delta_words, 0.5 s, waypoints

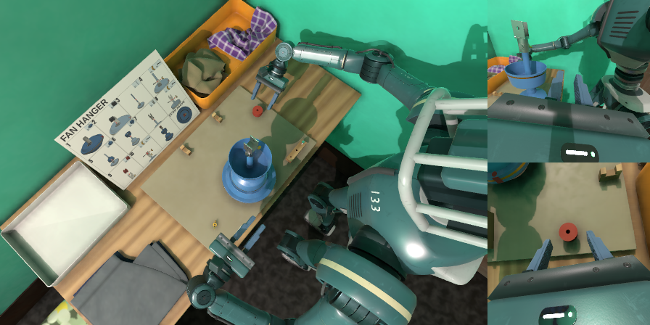R 73 1000 565, -36 78 -51, -82 0 57, 66. L 34 754 71, 65 0 76, 75 13 -65, 22. Base. Camera 1059, 0 95 30, 100 0 0

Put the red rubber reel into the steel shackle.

R left 15 down 35 near 22
